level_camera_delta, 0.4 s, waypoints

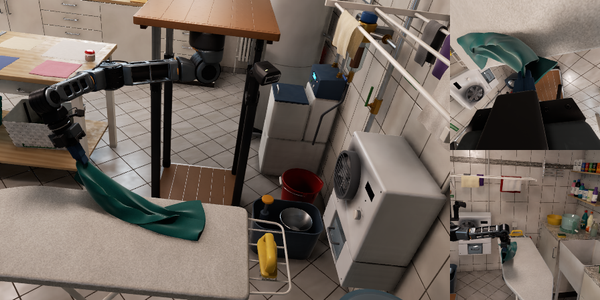R -393 748 982, 43 90 -9, -88 44 19, 3. Camera 1769, 6 55 83, 99 -11 0

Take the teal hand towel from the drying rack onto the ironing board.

R484536482500501501497
